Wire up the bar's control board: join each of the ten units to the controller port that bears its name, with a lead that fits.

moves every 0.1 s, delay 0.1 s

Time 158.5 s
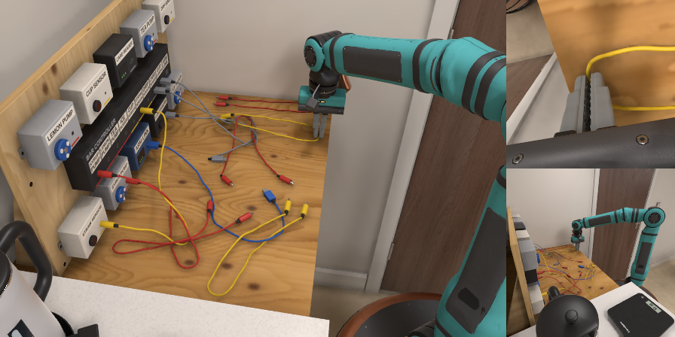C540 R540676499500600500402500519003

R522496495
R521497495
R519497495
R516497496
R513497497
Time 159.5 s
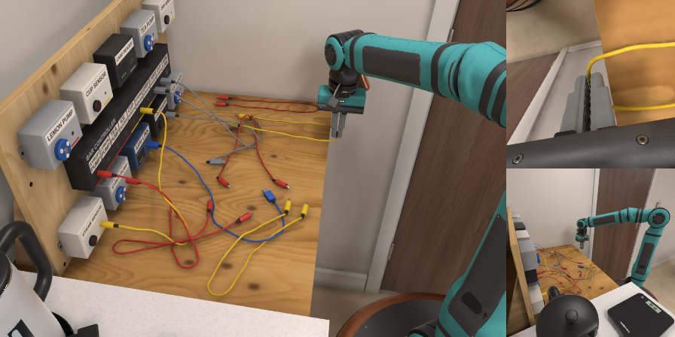C540 R550675497501600500402501519003

hold
hold
hold
R503499499
R506498498
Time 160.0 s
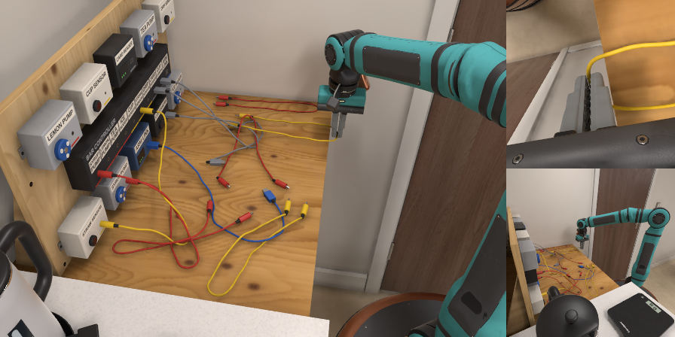C540 R550675497501600500402501519003

R510498497
R513498497
R517498496
R520497496
R522496496
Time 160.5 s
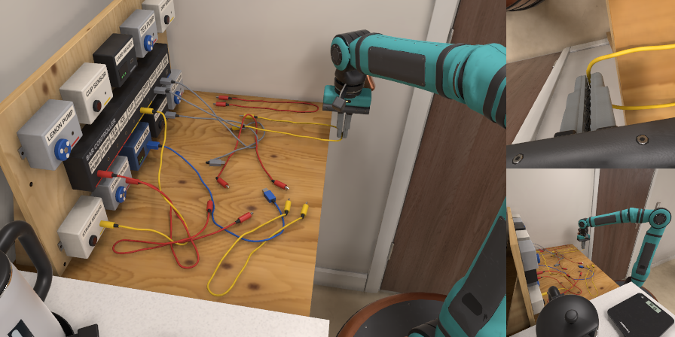C540 R554675497500600500402500519003

R522496495
R522497495
R522497495
R522497495
R522497495
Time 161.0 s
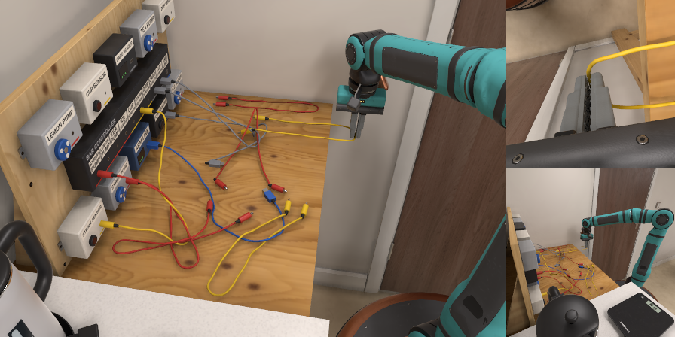C540 R562674495500600500402500519003

R522498496
R521498496
R519497497
R516497497
R513497497
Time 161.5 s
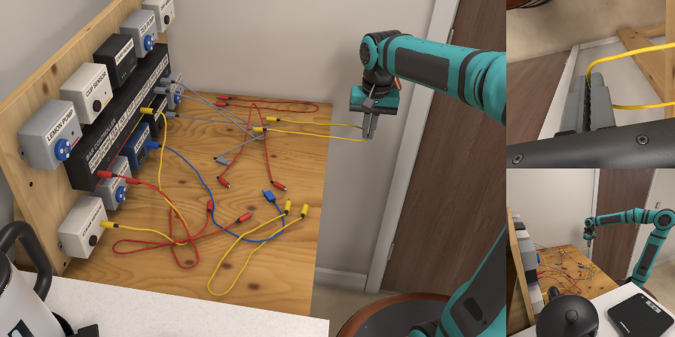C540 R569673494500600500402500519003

R510498498
hold
hold
hold
hold
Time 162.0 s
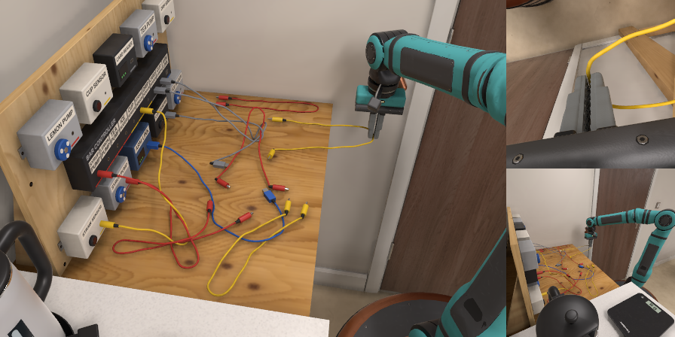C540 R572673493501600500402501519003

hold
hold
hold
hold
hold
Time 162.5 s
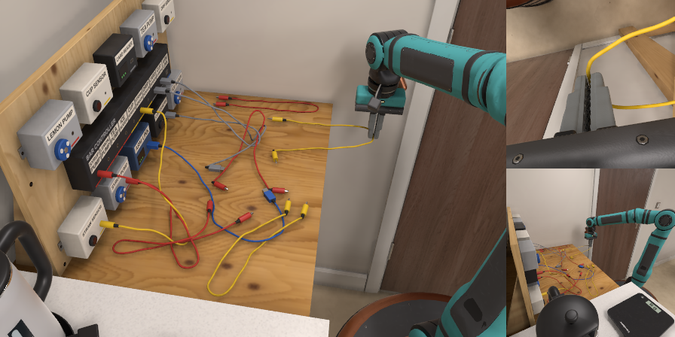C540 R572673493501600500402501519003

hold
hold
hold
hold
hold
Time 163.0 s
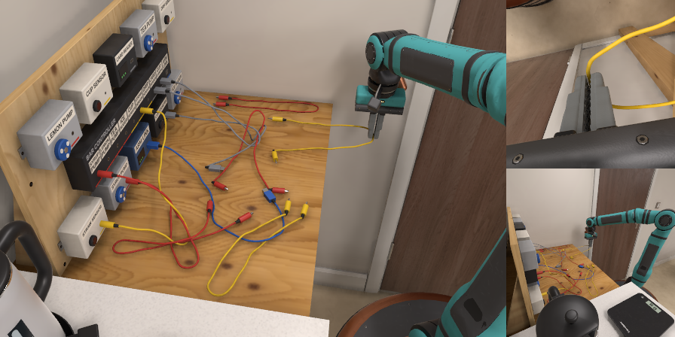C540 R572673493501600500402501519003

hold
hold
hold
hold
hold
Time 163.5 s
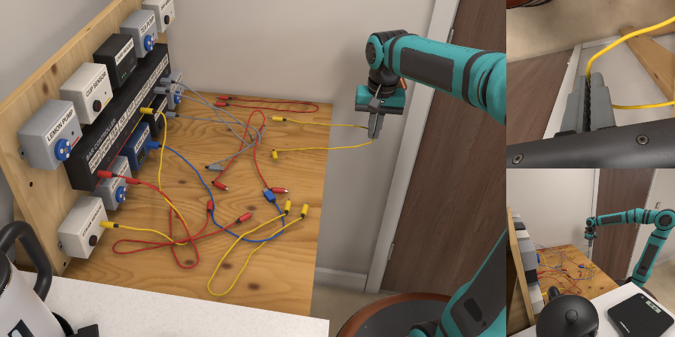C540 R572673493501600500402501519003

hold
hold
hold
hold
hold
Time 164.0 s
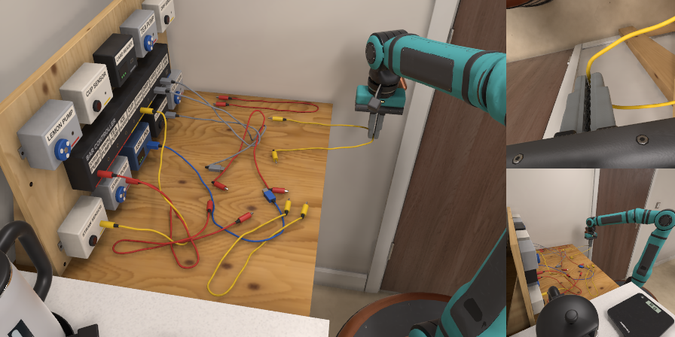C540 R572673493501600500402501519003

hold
hold
hold
hold
hold
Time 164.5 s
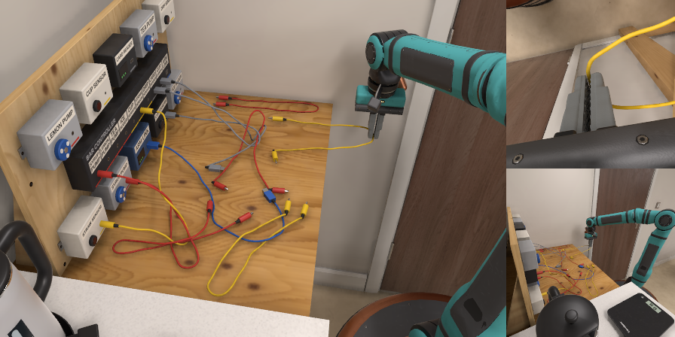C540 R572673493501600500402501519003

hold
hold
hold
hold
hold
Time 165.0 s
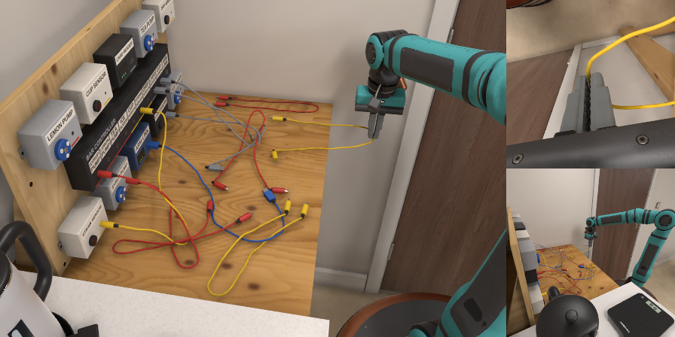C540 R572673493501600500402501519003

hold
hold
hold
hold
hold
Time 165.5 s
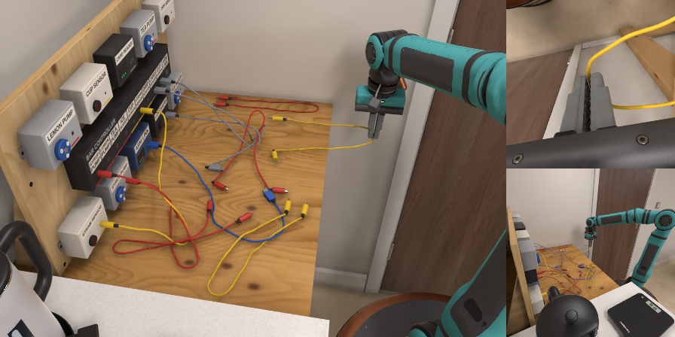C540 R572673493501600500402501519003

hold
hold
hold
hold
hold
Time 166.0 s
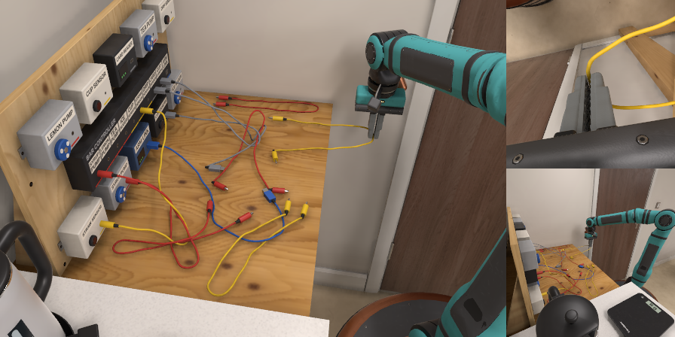C540 R572673493501600500402501519003

hold
R501502499
R500505499
R499510499
R497514500
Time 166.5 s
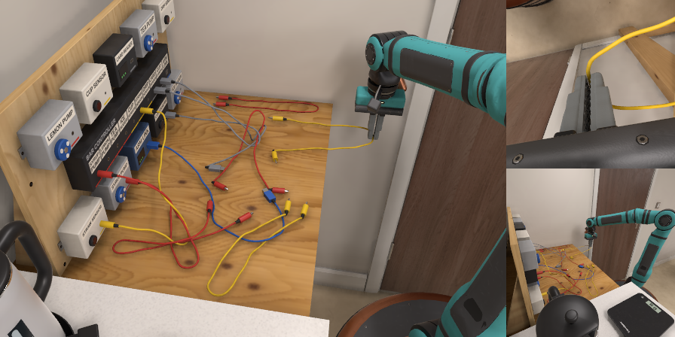C540 R572674493501600500402501519003

R496517500
R495519500
R496518500
R497516500
R498513500
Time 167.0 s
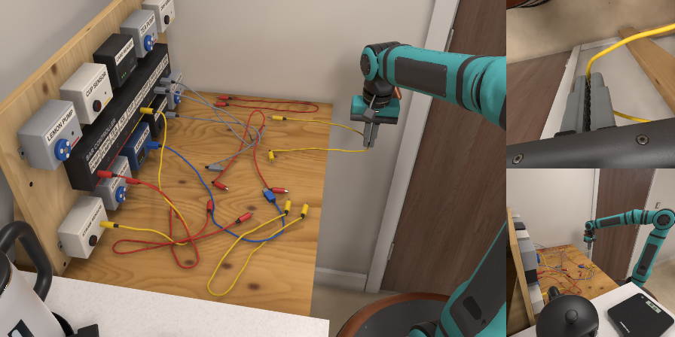C540 R570681494501600500402501519003

R498510500
hold
hold
hold
hold
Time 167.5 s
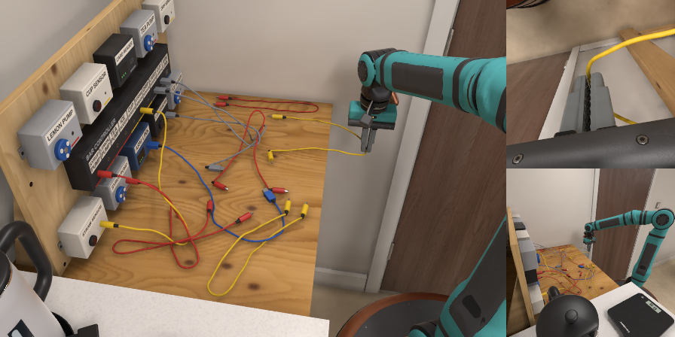C540 R569684494501600500402501519003

R501499499500500501521
hold
hold
hold
hold
